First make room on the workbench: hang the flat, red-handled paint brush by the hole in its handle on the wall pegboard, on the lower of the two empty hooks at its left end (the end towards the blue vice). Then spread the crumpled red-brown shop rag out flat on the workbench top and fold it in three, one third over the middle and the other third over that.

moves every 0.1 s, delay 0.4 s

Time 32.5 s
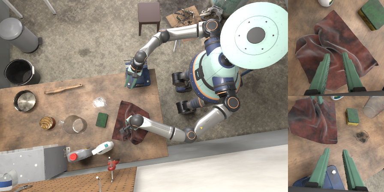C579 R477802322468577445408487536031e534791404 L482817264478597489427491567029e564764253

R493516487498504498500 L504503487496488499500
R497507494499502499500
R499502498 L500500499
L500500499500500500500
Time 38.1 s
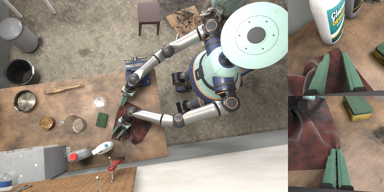C579 R466835303464574443415499552002e540795385 L457836250450564442424500565030e554777271

hold
R500500501 L500500499500500500500
hold
L500501500
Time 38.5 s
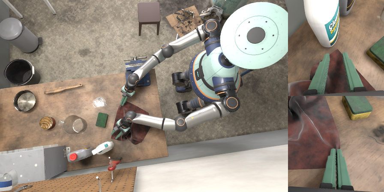C579 R466835304465575444415500553002e540794385 L456830251452575455431500573030e555774268

hold
hold
L500502500
hold
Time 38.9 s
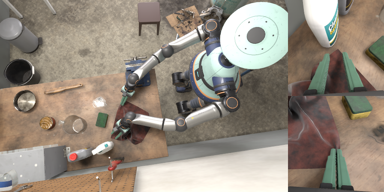C579 R466835304465575444415500553002e540794386 L456830251452576455432500573030e555774268

hold
hold
hold
hold
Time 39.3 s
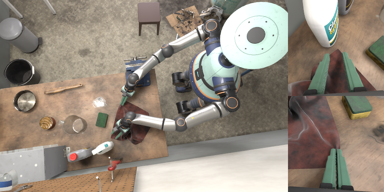C579 R466835304465575444415500553002e540794386 L456830251452576455432500573030e555774268

hold
hold
hold
hold
